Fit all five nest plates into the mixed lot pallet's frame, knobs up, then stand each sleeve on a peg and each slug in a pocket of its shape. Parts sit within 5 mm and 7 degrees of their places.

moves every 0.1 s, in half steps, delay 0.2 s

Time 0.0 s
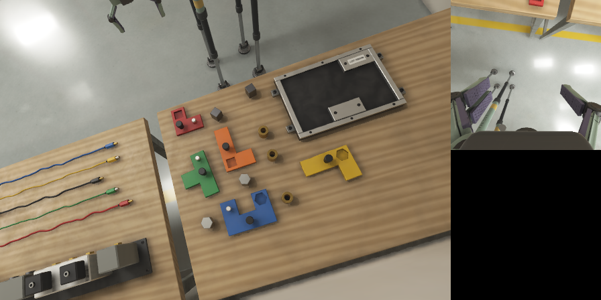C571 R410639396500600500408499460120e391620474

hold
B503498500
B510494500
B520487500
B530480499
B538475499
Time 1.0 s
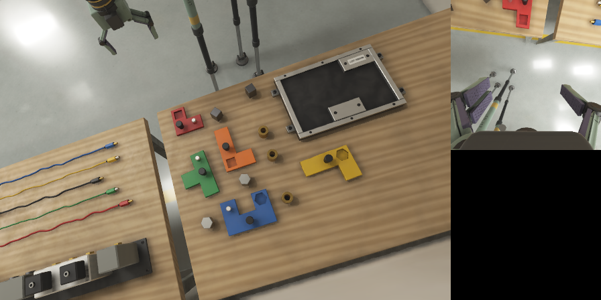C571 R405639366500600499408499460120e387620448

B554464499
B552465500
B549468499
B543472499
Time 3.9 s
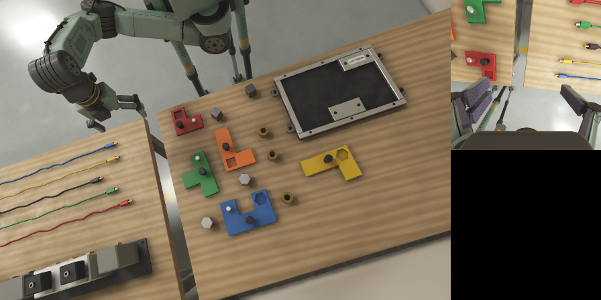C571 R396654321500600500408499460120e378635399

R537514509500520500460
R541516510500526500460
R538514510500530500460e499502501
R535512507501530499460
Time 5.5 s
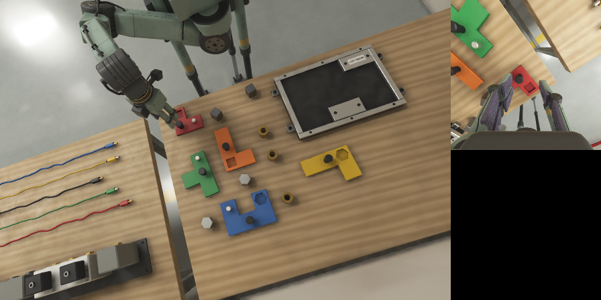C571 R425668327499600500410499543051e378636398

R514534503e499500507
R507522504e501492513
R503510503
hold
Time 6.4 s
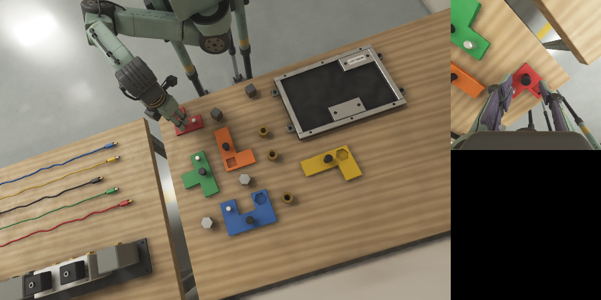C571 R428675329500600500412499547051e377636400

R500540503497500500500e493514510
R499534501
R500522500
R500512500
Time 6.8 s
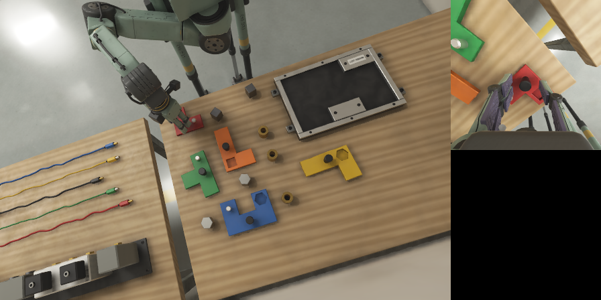C571 R428683329500600499412500547051e376639401

hold
hold
R500500500500500500460
R500500500500500500460
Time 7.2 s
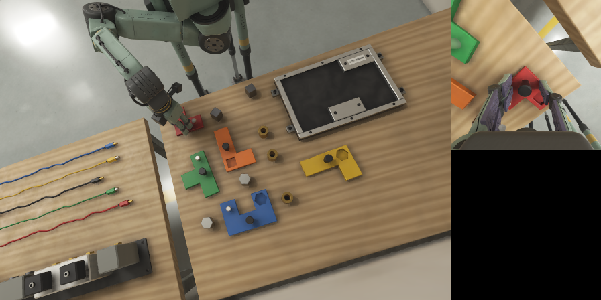C571 R428685329500600499412500547051e376640401

R500500500500500500460
R500500500500500500460
R500500500500500500466
hold
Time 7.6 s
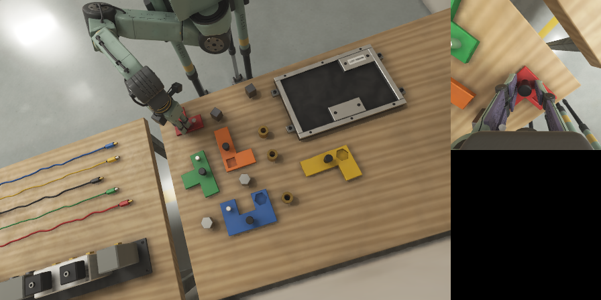C571 R428685329500600499412500547021e376640401

hold
hold
hold
hold
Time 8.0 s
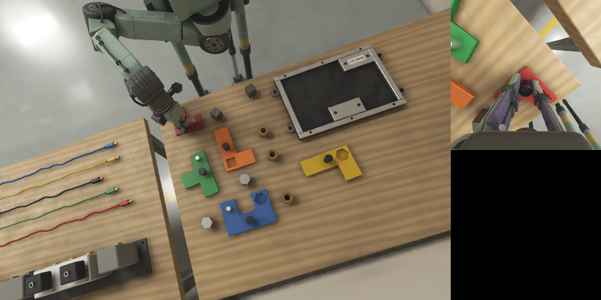C571 R428685329500600499412500547021e376640401

R500484500
R501464501
R506440503
R511422503500496500500
R533426501501486501500e511482463
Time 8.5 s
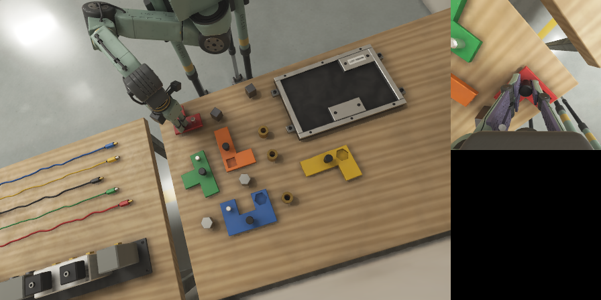C571 R428680329500600499412500547020e377637401

R557444500501478501500e511492441
R576472497500474500500
R586490496501470499500e519496425
R585502497501468499500
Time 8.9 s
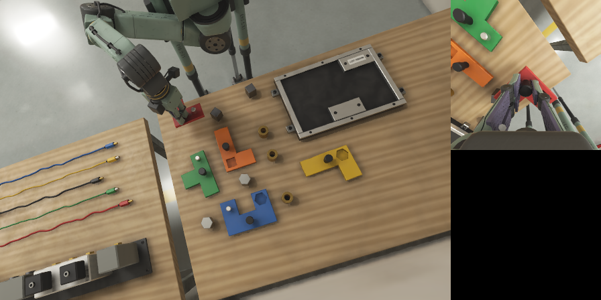C571 R437666329499600499407500537020e380634391

R582504500500468500500
R578502502499470499500
R575500502500468497500e528506432
R571500500501468499500
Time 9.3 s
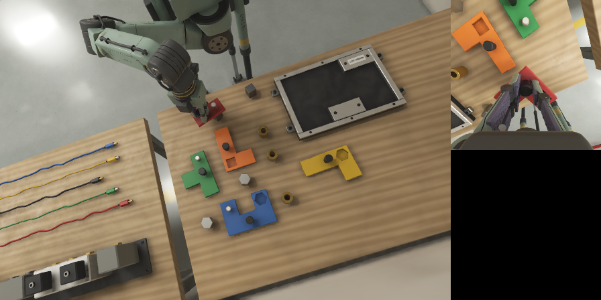C571 R457666329499600499401499512020e385632376

R569498499500468500500
R569496499500468500500
R571496497499468499500
R568498497500468497500
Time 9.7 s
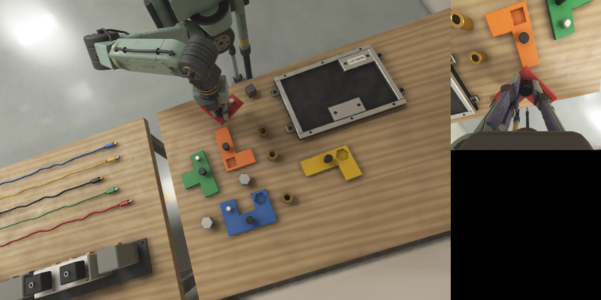C571 R472666329499600499401499488020e393632362

R562498497500468500500
R562500497500468500500
R562502497499468499500
R565502500499466499500e550494456
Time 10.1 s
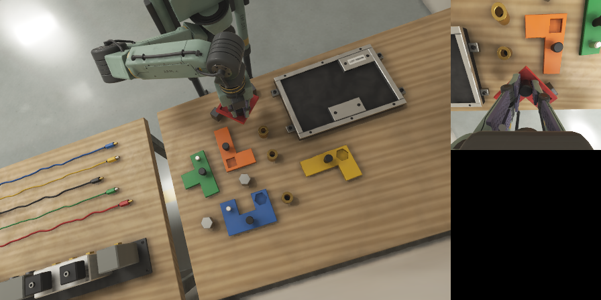C571 R485665328499600499406499467020e403631351

R569500502500468500500
R574498500500468500500
R575498499501468499500
R574498500500468497500e565496466
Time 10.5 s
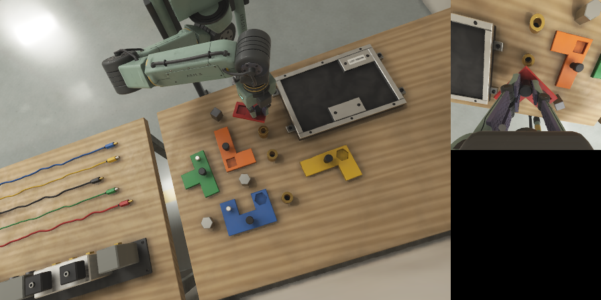C571 R499666328500600499416499445020e415630341

R574500503499468499500
R581500502499468499500
R586500499500468500500
R591500497500470500500e586496473
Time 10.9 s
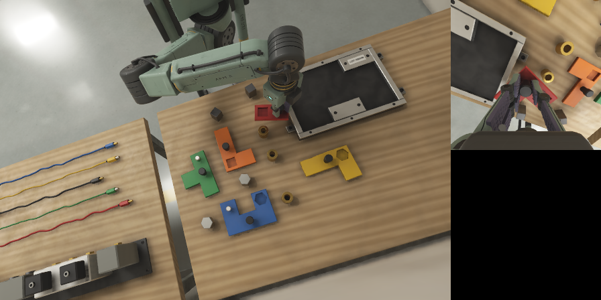C571 R515666328500600499432500427020e431629333

R595500499499472499500
R589506499499478499500
R581518499499484499500
R552536499500490497500e541514490
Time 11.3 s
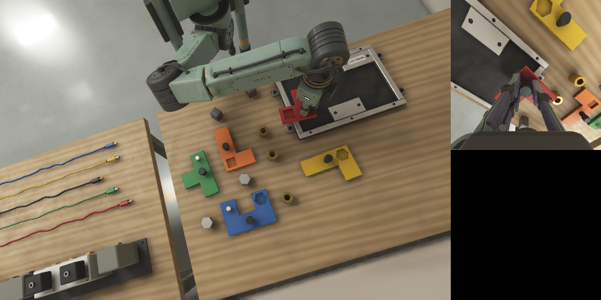C571 R537666328500600499451499413020e450629328

R527548499500496497500
R507542499
R500528500
R499514499
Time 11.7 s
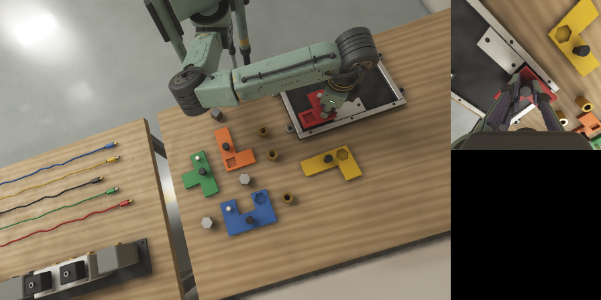C571 R545674328501600499454500411021e456633326

hold
hold
hold
hold
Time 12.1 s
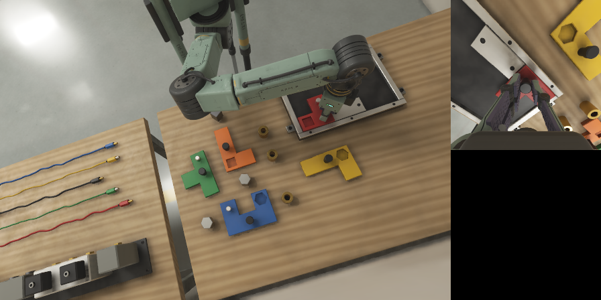C571 R545677328501600499454500411021e456634325

R501500501
R503498503501498501500
hold
hold
hold
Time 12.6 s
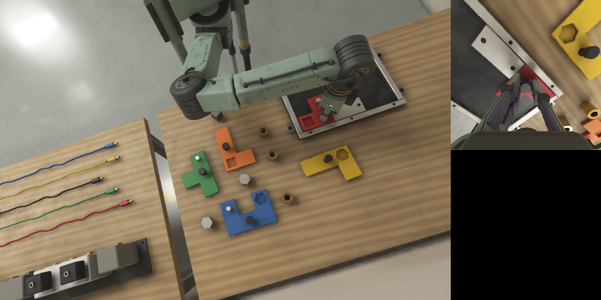C571 R545676328500600500455500411021e457634325

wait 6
R500502500
R499506501
R499508501
R500506500
hold
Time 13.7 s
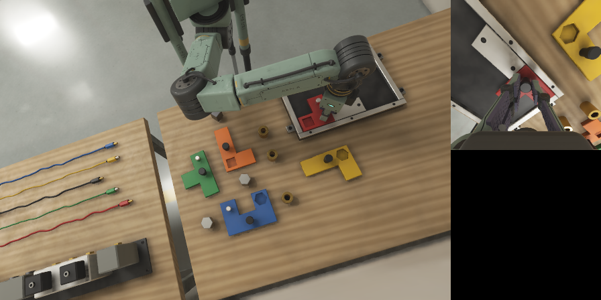C571 R545677328500600500455500411021e456634325

hold
R500500500500500500500
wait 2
R500502500
hold
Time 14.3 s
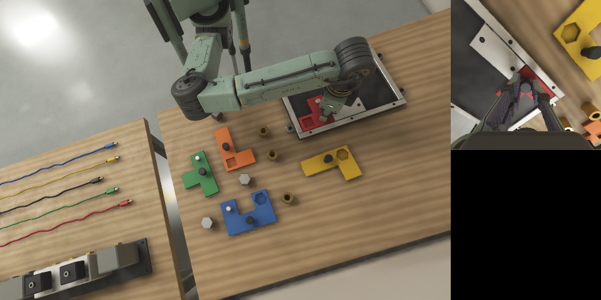C571 R545678328500600500455500411021e457634325

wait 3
R501504501500500500525
hold
R500502500
hold
hold
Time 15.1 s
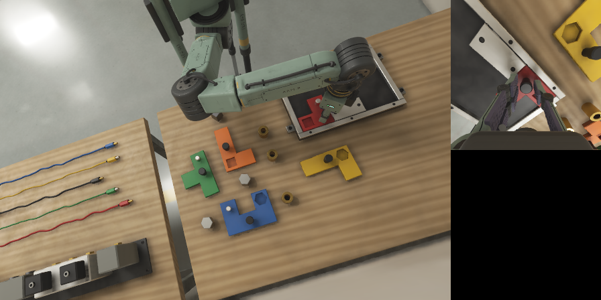C571 R545678328500600500455500411044e457635325

hold
hold
hold
R499486501
R499470501500502500500e500482508
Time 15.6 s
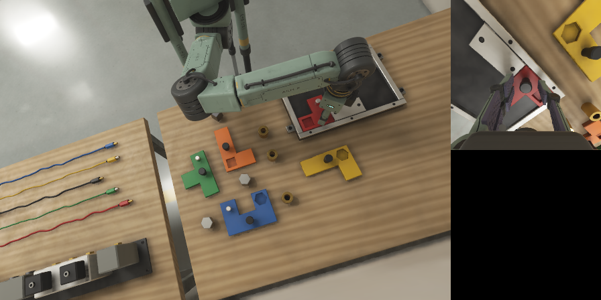C571 R545678328500600500455500411046e457635325

R499456493500514500500
R500454483500530500500
R499466473500536500500
R499480467500538500500e504496501
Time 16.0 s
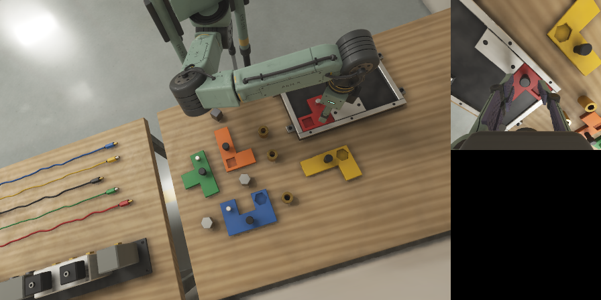C571 R545670327500600500445500416046e457630327

R497490466500538500500e506512494
R497496466500538500500
R499500467500538500500
R500500469499538501500
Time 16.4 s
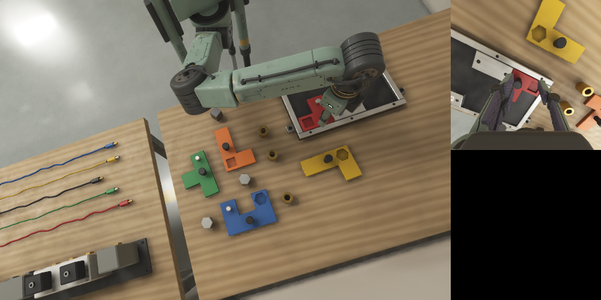C571 R544667319500600500422500438046e458631327

R501500470499536501500
R499500470500536500500
R497498472499536499500
R499498470499538499500e500486506
